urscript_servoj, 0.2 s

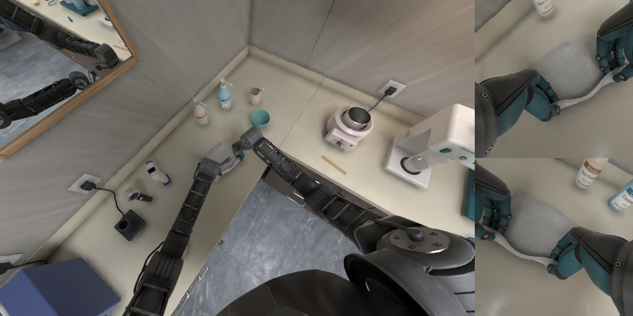R joints 17 16 -23 82 24 -76 9, 515 -174 903, -37 2 -93, 91 22 -36, 5, tips 16 36 123, 21 54 124, 4 58 124, -13 54 121. L joints 22 1 -46 76 6 -78 63, 481 -39 901, -31 -21 -93, -91 -23 36, 4, tips 16 -36 122, 21 -54 124, 4 -57 123, -13 -55 122. Torso joints 556. Base. Camera 214 -24 1696, 36 -16 -92, -41 -91 0
servoj([0.2911, 0.2713, -0.3998, 1.4323, 0.4166, -1.3196, 0.1531]) # right
rq_move(241) # right
set_thumb([0.016, 0.036, 0.123]) # right
set_index([0.021, 0.054, 0.124]) # right
set_middle([0.004, 0.058, 0.124]) # right
set_ring([-0.013, 0.054, 0.121]) # right
servoj([0.3879, 0.0184, -0.8107, 1.3343, 0.0992, -1.3604, 1.1033]) # left
rq_move(244) # left
set_thumb([0.016, -0.036, 0.122]) # left
set_index([0.021, -0.054, 0.124]) # left
set_middle([0.004, -0.057, 0.123]) # left
set_ring([-0.013, -0.055, 0.122]) # left
set_torso([0.556])
set_base([0.000, 0.000, 0.0000])

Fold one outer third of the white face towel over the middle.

servoj([0.1985, 0.3022, -0.3798, 1.5327, 0.4003, -1.2112, 0.1554]) # right
rq_move(235) # right
set_thumb([0.016, 0.033, 0.123]) # right
set_index([0.021, 0.054, 0.125]) # right
set_middle([0.004, 0.059, 0.124]) # right
set_ring([-0.013, 0.052, 0.121]) # right
servoj([0.3428, 0.0465, -0.8612, 1.4047, -0.0176, -1.3225, 1.1705]) # left
rq_move(237) # left
set_thumb([0.015, -0.032, 0.123]) # left
set_index([0.021, -0.055, 0.125]) # left
set_middle([0.004, -0.057, 0.125]) # left
set_ring([-0.013, -0.053, 0.121]) # left
set_base([0.000, 0.000, -0.0003])
